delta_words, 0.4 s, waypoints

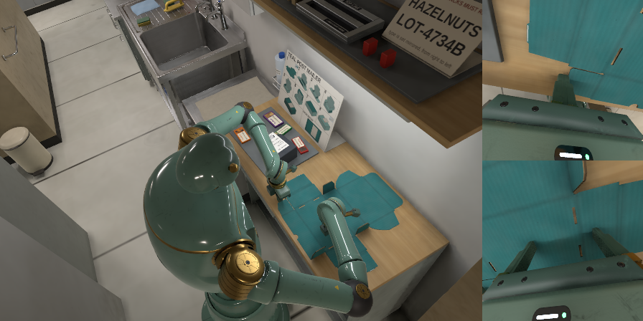R 167 1196 566, 11 99 6, 44 0 -90, 109. L -25 1200 748, 0 100 0, 44 1 -90, 0. Base. Camera 1212, -12 77 63, 99 16 0

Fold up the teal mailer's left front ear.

R left 1 down 10 away 1 tipaway 0 open 1 L right 2 up 10 near 2 tipnear 18 tipright 8 open 1 B500500499
